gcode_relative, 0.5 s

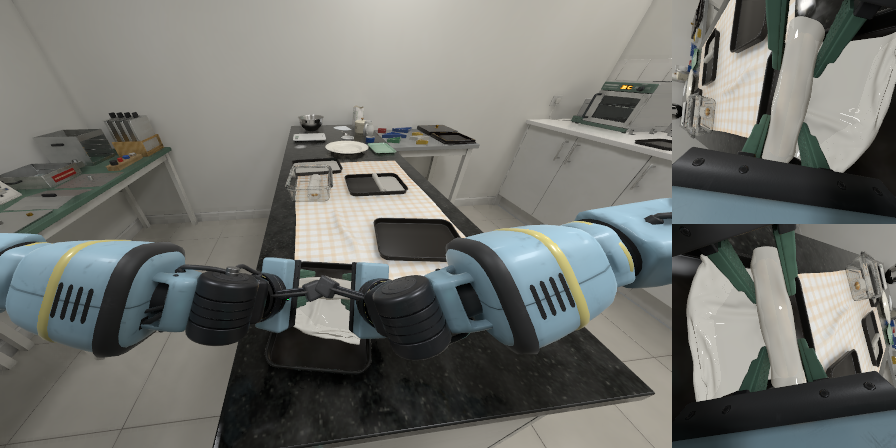R 505 -24 39, 69 30 -66, 70 -6 71, 38. L 515 60 38, 67 -37 -64, -67 8 -74, 38. Base. Head 0 35. Camera 208 0 410, 82 0 -57, 0 -100 0

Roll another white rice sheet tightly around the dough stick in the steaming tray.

T1 G91 G1 X2.2 Y-0.1 Z0.1 A-0.1 B-0.8 C0.0 S50.1
T2 G91 G1 X1.2 Y-0.3 Z-1.5 A-0.8 B-0.2 C0.3 S35.5
